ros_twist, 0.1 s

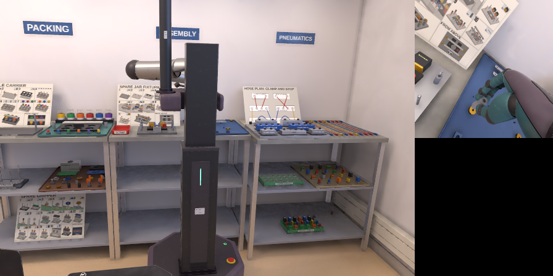R 459 -5 138, 2 0 -100, 100 0 2, 6, tips 14 35 124, 25 55 126, 6 58 124, -10 42 56, -22 42 51. Base. Camera -1489 186 472, 96 -15 -25, -15 -99 3

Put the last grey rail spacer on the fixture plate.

twist: {linear: {x: -0.061, y: 0.200, z: -0.005}, angular: {x: 0.00, y: 0.00, z: 0.00}}
gripper: {position: 0.000}
thumb: {thumb_x: 0.000, thumb_y: 0.000, thumb_z: 0.000}
index: {index_x: 0.000, index_y: 0.000, index_z: 0.000}
middle: {middle_x: 0.000, middle_y: 0.000, middle_z: 0.000}
ring: {ring_x: 0.000, ring_y: 0.000, ring_z: 0.000}
little: {little_x: 0.000, little_y: 0.000, little_z: 0.000}
cmd_vel: {linear: {x: 0.000, y: 0.000}, angular: {z: 0.00}}
